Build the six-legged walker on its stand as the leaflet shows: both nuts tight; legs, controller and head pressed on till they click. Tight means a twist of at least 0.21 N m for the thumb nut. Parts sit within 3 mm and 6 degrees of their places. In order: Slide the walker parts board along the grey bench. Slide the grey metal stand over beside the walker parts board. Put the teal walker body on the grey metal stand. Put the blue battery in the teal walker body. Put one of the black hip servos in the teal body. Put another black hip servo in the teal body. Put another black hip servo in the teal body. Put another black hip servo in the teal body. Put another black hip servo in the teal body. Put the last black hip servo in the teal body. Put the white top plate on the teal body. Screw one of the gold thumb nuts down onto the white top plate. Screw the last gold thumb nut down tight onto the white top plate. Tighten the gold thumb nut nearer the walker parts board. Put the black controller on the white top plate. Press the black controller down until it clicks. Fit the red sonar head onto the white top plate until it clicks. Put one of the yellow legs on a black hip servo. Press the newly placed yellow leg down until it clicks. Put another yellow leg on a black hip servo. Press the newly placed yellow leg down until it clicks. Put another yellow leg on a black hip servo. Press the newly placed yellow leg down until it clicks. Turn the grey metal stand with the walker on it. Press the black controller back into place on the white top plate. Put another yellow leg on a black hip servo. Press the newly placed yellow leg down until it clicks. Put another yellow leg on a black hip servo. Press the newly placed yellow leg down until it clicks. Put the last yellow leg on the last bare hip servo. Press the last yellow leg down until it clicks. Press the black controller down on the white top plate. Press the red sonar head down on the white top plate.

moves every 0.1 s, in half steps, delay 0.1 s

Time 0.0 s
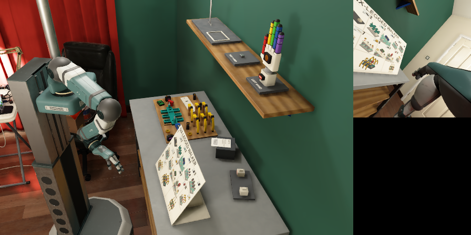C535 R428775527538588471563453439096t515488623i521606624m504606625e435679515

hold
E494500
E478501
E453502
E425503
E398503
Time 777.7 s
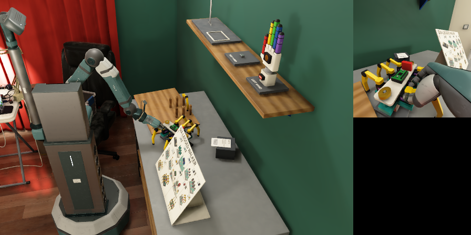C535 R484788629553576539566493425011t515529624i515564626m507545563e394675635

Rt500497500i500504499m500499507
Ri500501500m499500506
R500490500t500501500i500499500m499501506
R500472500m499501506
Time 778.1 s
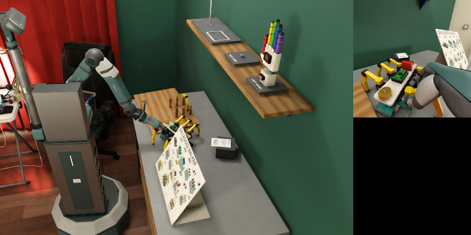C535 R484787629553576539566493425017t515524624i515569625m506543570e394675635

R499464502495496502500t500505500i500495500m500500504
R501472503489490507500
R503484503483486511500i500495500
R504492501480484514500t500503500i500495500
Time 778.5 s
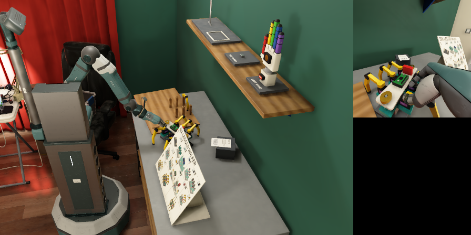C535 R484781629548579537569491429011t515529624i515565625m506543574e389671636

R501496503478482514500t500503500i500495500
R503496503478480514500t500503500i501495500
R503498503480480514500t500503500i501494500
R503498503480480514500t500504500i501495500
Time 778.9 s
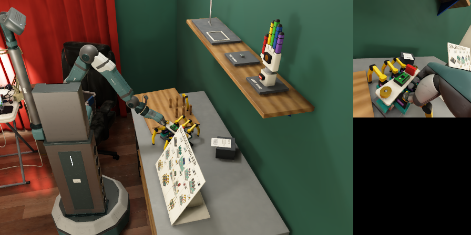C535 R484781629535589529580488441005t515532624i516559626m506543575e387670637

R501498503480480514500i500495500
R503498503480478514500t499504500i500494500
R503498503480478514500t500504500
R503498503483478513500t500504500
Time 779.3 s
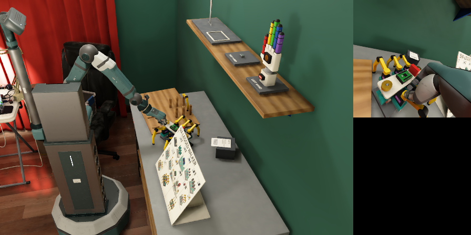C535 R484781630521596520589489456000t515536624i516553626m506543575e386670637

R501498503483478513500t500504500
R501498503483478513500t500504500i500499500
R503500503483478513500t500505500
R503500503483476513500t500503499i501495499m500500499
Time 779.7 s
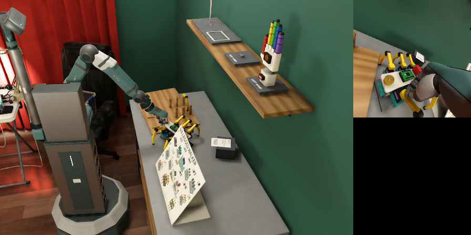C535 R484781630509599510596494472000t515540625i516552626m506543575e387670638

R503504503485478512500t500504498i501494498m500500497
R501510503489484509500
R499516502494490504500m500500497
R500522500m500500497
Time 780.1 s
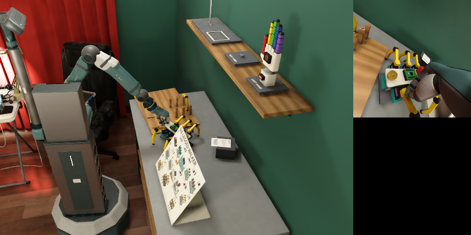C535 R484782630501600501599499486000t515540624i517551625m506543572e389671638

R498522499m500500497
R493518496500500500500i501496499
R491522495t501509498i501492497
R495528496t501514496i502487495m500501498
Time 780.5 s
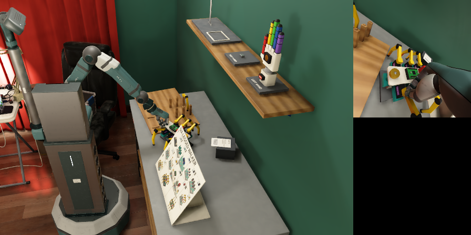C535 R483785629501600500599499487000t515539624i517550625m506543569e390672638

R496534499i502487495m500500497
R494540498m500500497
R494544498501502504500t501510497i501491497m500500497
Rt501506499i501496499m500501500
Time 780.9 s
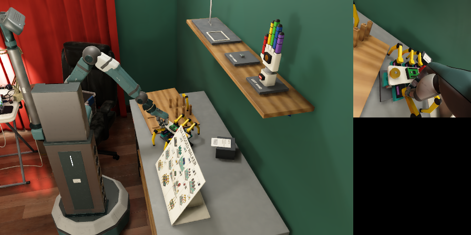C535 R483785629502600500599498487000t515540624i517549625m506544566e391672638

R496542499501500504500t501505499i501497499m500500503
Ri500498499m500500505
Rt500504499m500499505
Rt500501500i499500500m500500504
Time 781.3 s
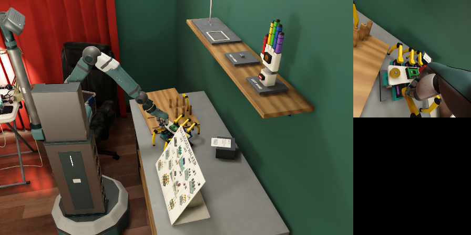C535 R483785629502600500599498487000t515541624i517550625m506544569e391673638

Rm500500503
R498534499t500502500i500499500m500500503
R496522499t501509497i501493497m500500501
R496506499t501510497i501492497m500500497
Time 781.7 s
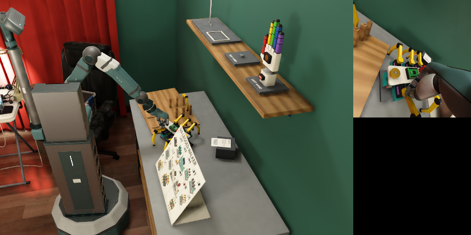C535 R483785629501600500599498487000t515540625i517550625m506543573e391673638

R496488499t501515495i502487495
R496468499t502512496i502489496m500500498
R499450497t501499498i500501499m500500502
R503450510500498500500t501486500i499515501m500500504
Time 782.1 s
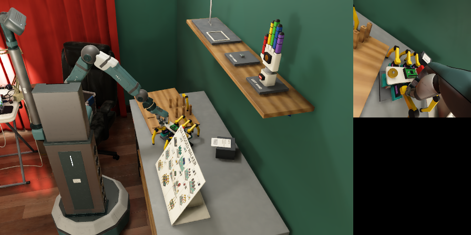C535 R483781629500600500599500487000t514541625i517550625m506544570e388671638

R510456527500496500500t501483500i498520501m500500504
R519470551502492501500i498518500
R526486579502486501500i499510499
R532502598502482501500
